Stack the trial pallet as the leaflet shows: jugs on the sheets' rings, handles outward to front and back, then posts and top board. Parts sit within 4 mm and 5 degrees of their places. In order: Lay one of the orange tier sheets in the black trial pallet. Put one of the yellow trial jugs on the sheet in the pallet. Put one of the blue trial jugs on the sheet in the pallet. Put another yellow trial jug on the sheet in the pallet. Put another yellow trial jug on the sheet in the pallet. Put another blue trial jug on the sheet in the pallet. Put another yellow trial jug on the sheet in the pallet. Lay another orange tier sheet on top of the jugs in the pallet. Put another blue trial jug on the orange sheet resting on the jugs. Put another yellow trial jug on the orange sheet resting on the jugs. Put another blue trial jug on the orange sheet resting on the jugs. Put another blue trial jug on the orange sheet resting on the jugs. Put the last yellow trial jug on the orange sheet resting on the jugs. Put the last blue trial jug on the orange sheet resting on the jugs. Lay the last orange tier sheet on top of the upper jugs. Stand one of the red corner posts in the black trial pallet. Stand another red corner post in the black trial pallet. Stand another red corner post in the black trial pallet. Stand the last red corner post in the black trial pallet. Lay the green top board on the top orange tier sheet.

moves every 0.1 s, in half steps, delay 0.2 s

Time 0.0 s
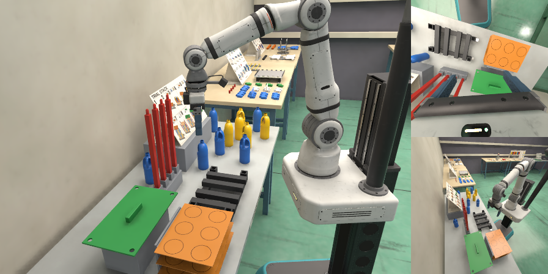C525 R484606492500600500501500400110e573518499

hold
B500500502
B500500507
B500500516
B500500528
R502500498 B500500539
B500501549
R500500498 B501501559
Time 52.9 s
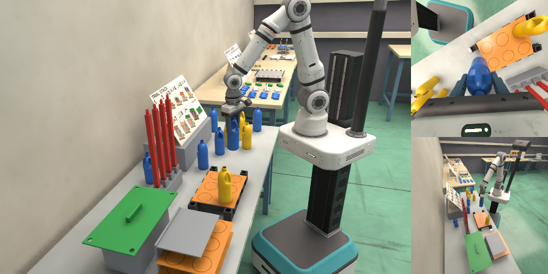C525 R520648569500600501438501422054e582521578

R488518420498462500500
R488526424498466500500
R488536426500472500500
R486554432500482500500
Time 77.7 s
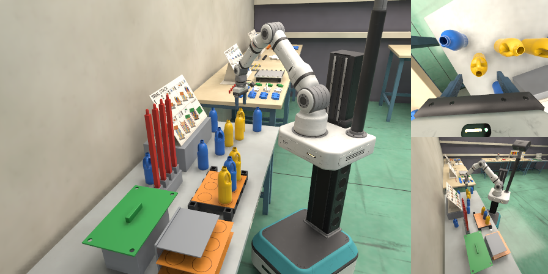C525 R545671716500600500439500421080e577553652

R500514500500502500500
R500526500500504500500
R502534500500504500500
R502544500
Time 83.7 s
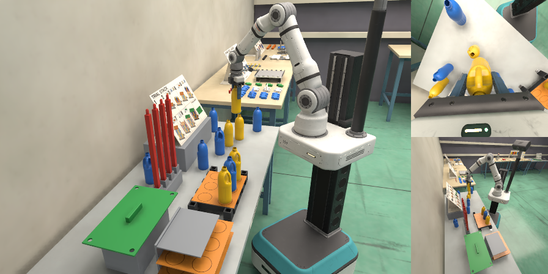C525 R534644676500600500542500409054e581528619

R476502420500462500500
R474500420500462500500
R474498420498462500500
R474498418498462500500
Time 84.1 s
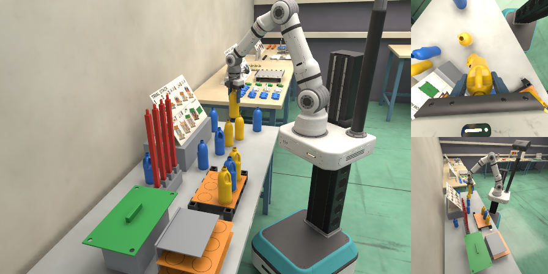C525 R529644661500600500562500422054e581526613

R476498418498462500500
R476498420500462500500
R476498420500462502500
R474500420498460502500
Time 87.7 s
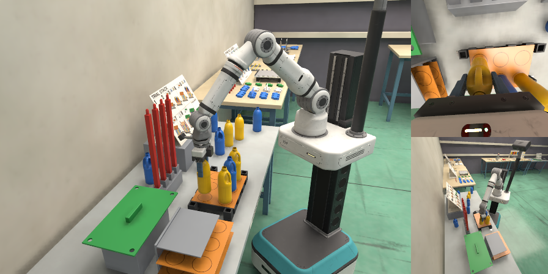C525 R485674525500600500533500594054e545548552

hold
R500504500
hold
hold
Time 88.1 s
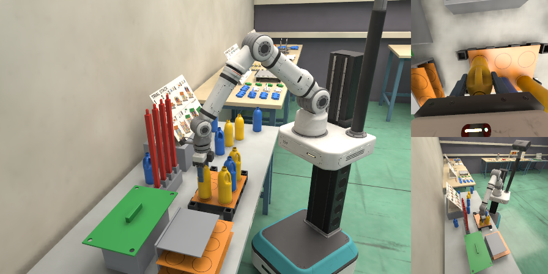C525 R486679525500600500533500594054e543551551

R502502502
R502504502
R500506502
R500508502
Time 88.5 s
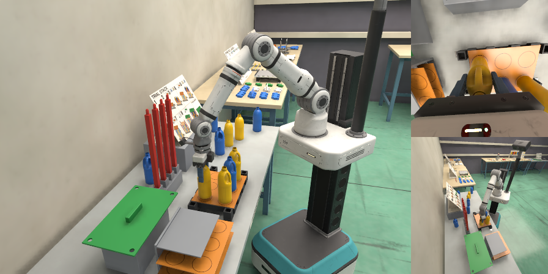C525 R486679525500600500533500594054e542552551

R500508502
R502506502500500500517
hold
hold
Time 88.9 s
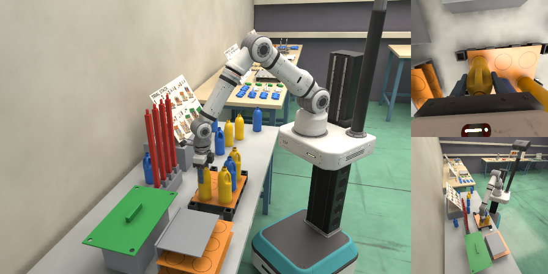C525 R486681525500600500533500594058e542553551

hold
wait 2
R500488500
R500476500
R500456500
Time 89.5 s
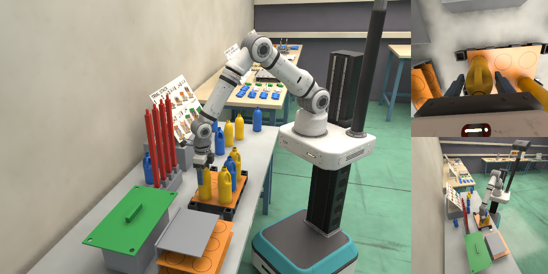C525 R486681525500600500533500594071e542552551

R500442502
R500422504
R502412512
R502424536500504500500
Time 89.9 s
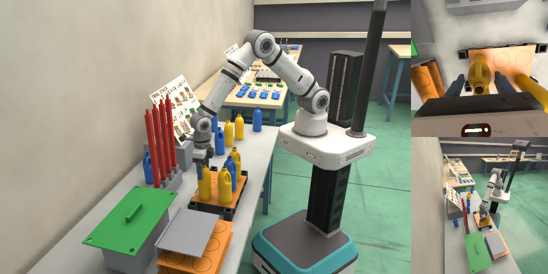C525 R486671525500600500533500594071e547546553

R502448564500508500509
R500472588500512498500
R502484598500514498500
R504496604502516500500
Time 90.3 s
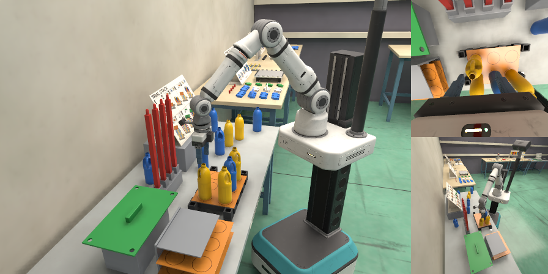C525 R486657535500600499537501593071e553538561

R506502606502516500500
R506504608500516500500
R506506606500514500500
R504508604502514500500
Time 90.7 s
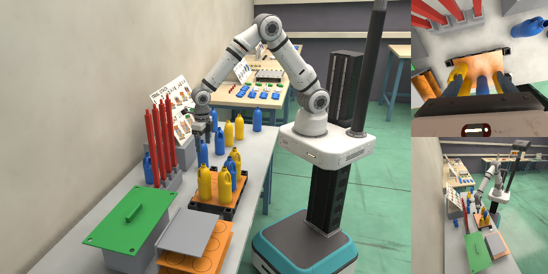C525 R487657553500600500546500589080e554536569

R500512602502516500500
R490520600500516500500
R484530600500516500500
R486536596502514500500
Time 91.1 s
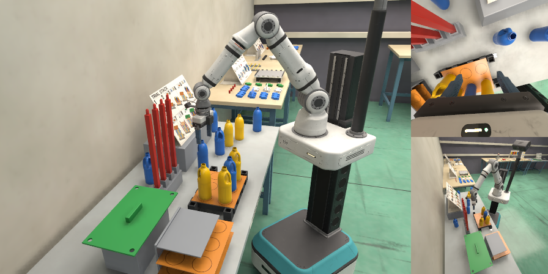C525 R487659578500600499556500583080e553536582

R492540588502514500500
R496536574502512500500
R496530558500508500500
R498522540
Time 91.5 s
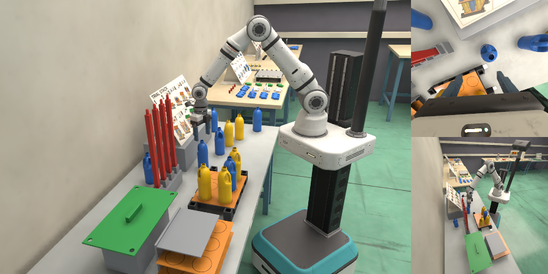C525 R484666597500600499565500576080e547541591

R500514526
R500508514
R500502504
hold
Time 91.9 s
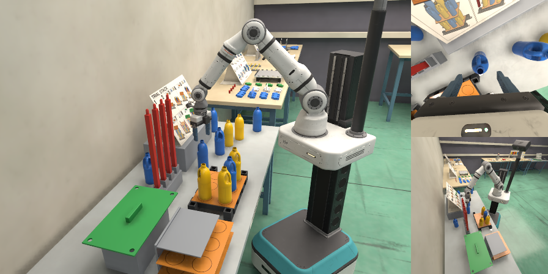C525 R484670604501600499566500575080e545543594

hold
hold
R500504500500498500500
R500510502500492500500
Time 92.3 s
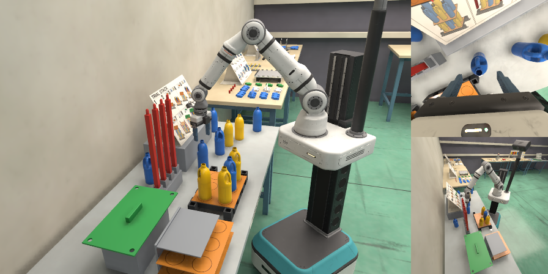C525 R484671605500600499566500575080e545543594

R498518502500484500500
R496524504500480500500
R496538502500482500500
R496550500500488500500
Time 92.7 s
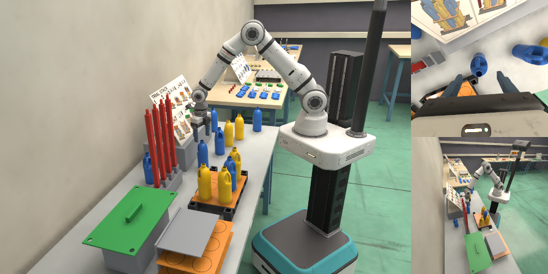C525 R484673605500600499560500580080e543545595

R496558500
R498562500
R500556500
R500546500
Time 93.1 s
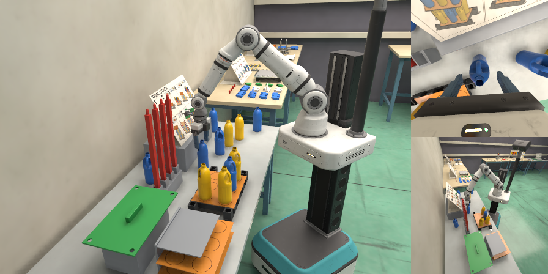C525 R483682605501600500554500584080e538550596

R500532500
R502520500
R502510500
hold
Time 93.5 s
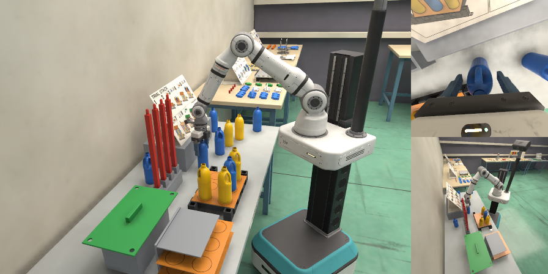C525 R483693605501600500555500584080e533557597

hold
R500498500500498502496
hold
R500498500500500500500
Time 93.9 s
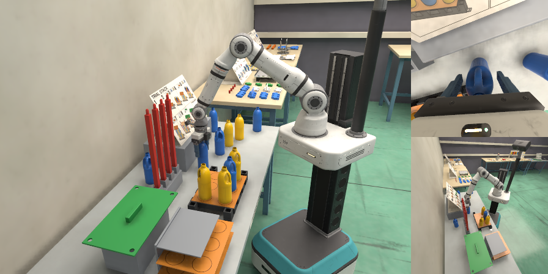C525 R483694605500600500554500584080e533557597

R500500500500500498496
hold
R500500500500500500496
hold
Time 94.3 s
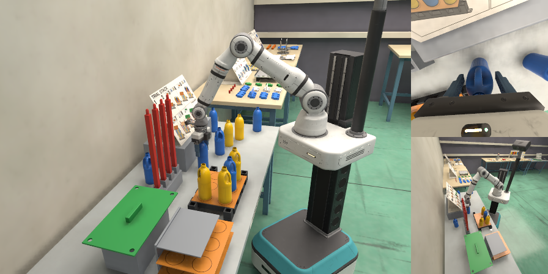C525 R483693605501600500554500584072e533557597

R500500500500500500496
hold
R500500500500500500496
hold
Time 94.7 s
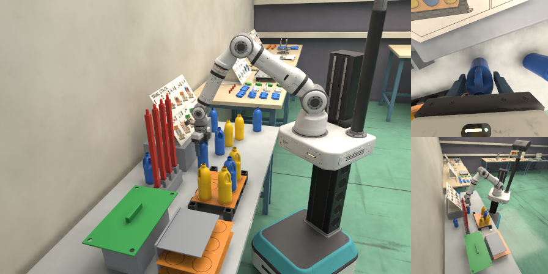C525 R483694605501600500554500584064e533557597

R500498500500500500496
hold
R500500500500500500496
hold
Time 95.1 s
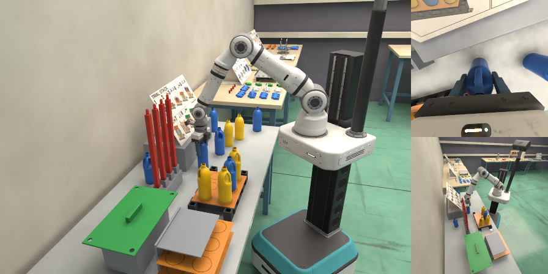C525 R483694605501600500554500584057e533557597

R500500500500500500496
hold
R500498500500500500496
hold
R500500500500500502506
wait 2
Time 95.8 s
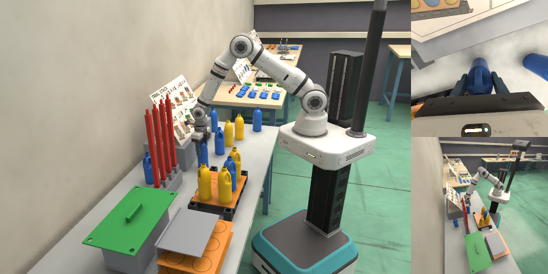C525 R483693605500600500554500584054e533557597

hold
R502490500
R502478500
R502462502
R500448502
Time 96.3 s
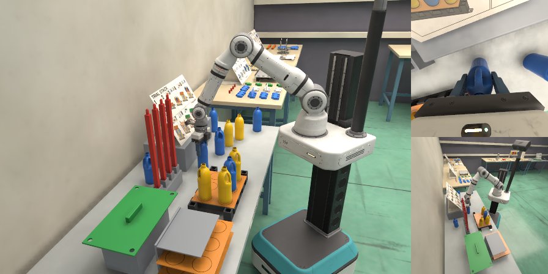C525 R483693605500600500554501584054e533556597

R500430502
R500416498500498498500
R502408486500494498500
R504406472500490500500
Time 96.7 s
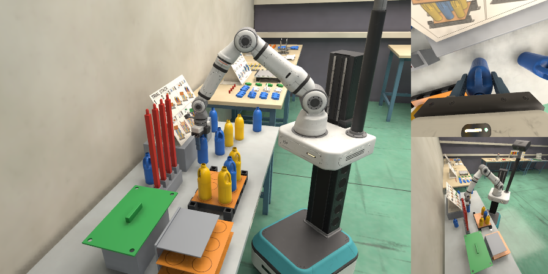C525 R483683605499600500554501584054e539550596

R510410456500490500500
R516420444500490498500
R524438430500490498500
R530456418500490500500
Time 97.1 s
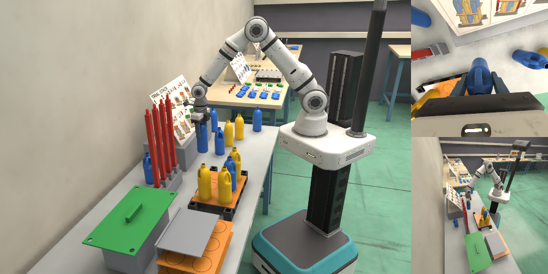C525 R484664600500600500549500587054e549539591

R536470410500488500500
R534482404500488500500
R524500400498490500500
R514516400498490498500
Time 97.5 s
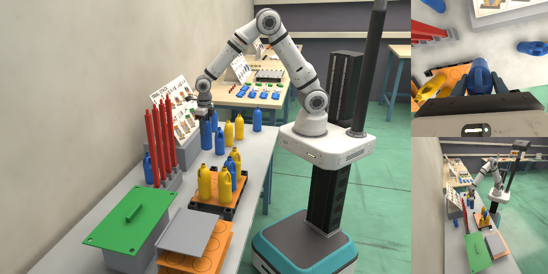C525 R490653584500600500542500591054e559532583

R508526400498490498500
R504532402500492500500
R498542410
R492554422498498500500
